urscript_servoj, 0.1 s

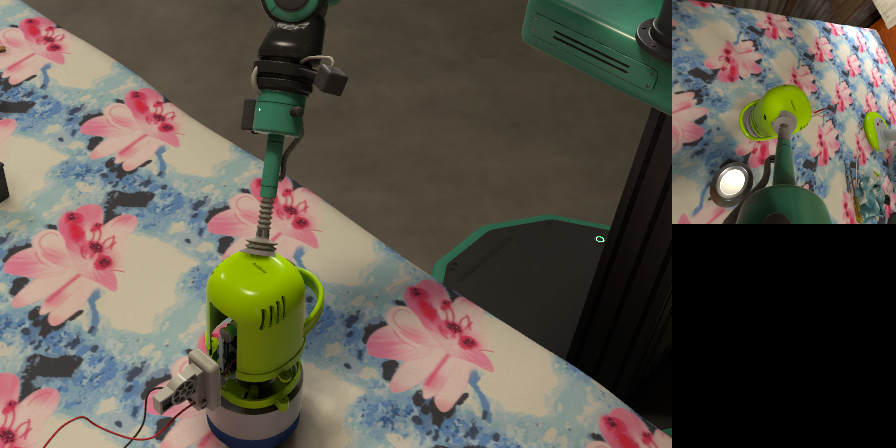R joints -72 42 38 44 54 41 -134, 122 670 232, -38 55 -75, 29 84 46, 0. Torso joints 584. Camera -414 1194 976, 47 -56 -68, -73 -68 6
servoj([-1.2632, 0.7351, 0.6607, 0.7761, 0.9352, 0.7124, -2.3431])
rq_move(255)
set_torso([0.584])

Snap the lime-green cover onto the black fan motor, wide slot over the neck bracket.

servoj([-1.2607, 0.7655, 0.6733, 0.7542, 0.9674, 0.7013, -2.3762])
